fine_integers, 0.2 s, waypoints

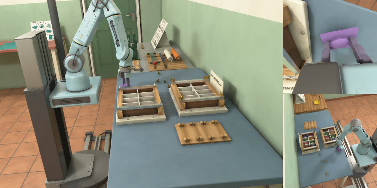R 373 -98 47, 1 0 -100, -43 90 0, 45. Base. Camera 404 -1569 603, 3 92 -39, 100 -6 -7
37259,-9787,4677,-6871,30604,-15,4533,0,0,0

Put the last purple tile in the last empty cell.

37391,-10082,5179,-7075,30555,-17,3556,2,5,1
